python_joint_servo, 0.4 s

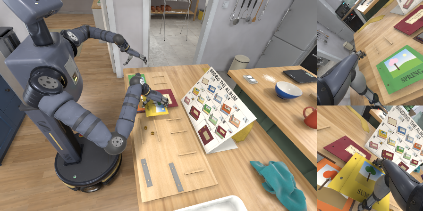R joints 53 32 -58 114 30 -92 62, 537 -99 68, 1 3 -100, 100 0 1, 96, tips 15 -25 115, 21 118 117, 4 118 118, -13 118 115, -28 109 99. L joints 40 78 -43 129 53 -70 51, 467 319 104, 1 0 -100, -100 -1 -1, 96, tips 15 35 107, 21 -129 108, 5 -130 109, -13 -130 105, -30 -124 84. Torso joints 629. Base. Camera 369 -740 725, 21 68 -71, 97 -22 7
right.servo_j([0.923, 0.566, -1.019, 1.996, 0.527, -1.607, 1.085])
right.gripper.move(0.096)
right.move_thumb(0.015, -0.025, 0.115)
right.move_index(0.021, 0.118, 0.117)
right.move_middle(0.004, 0.118, 0.118)
right.move_ring(-0.013, 0.118, 0.115)
right.move_little(-0.028, 0.109, 0.099)
left.servo_j([0.704, 1.360, -0.742, 2.254, 0.932, -1.216, 0.894])
left.gripper.move(0.096)
left.move_thumb(0.015, 0.035, 0.107)
left.move_index(0.021, -0.129, 0.108)
left.move_middle(0.005, -0.130, 0.109)
left.move_ring(-0.013, -0.130, 0.105)
left.move_little(-0.030, -0.124, 0.084)
torso.move(0.629)
base.move(0.000, 0.000, 0.000)

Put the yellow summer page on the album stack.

right.servo_j([0.903, 0.405, -1.102, 2.080, 0.426, -1.781, 1.225])
right.move_thumb(0.013, -0.023, 0.116)
right.move_index(0.021, 0.111, 0.121)
right.move_middle(0.004, 0.116, 0.119)
right.move_ring(-0.013, 0.116, 0.116)
left.move_thumb(0.015, 0.036, 0.107)
left.move_ring(-0.013, -0.130, 0.106)
